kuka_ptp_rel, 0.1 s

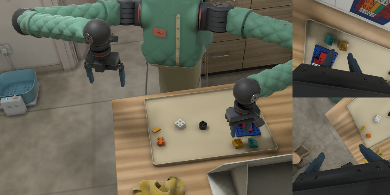R joints 113 36 -86 100 -69 103 -114, 729 -104 262, 0 0 -100, 0 100 0, 110. L joints 101 64 -91 110 97 -96 -108, 716 385 66, -1 0 -100, 45 -89 0, 42. Torso joints 480. Camera 1606 333 1067, -69 -23 -68, -25 97 -8

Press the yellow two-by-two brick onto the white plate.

L: PTP_REL {A1 -0.40, A2 -0.13, A3 -0.05, A4 -0.28, A5 -0.31, A6 0.32, A7 -0.18}
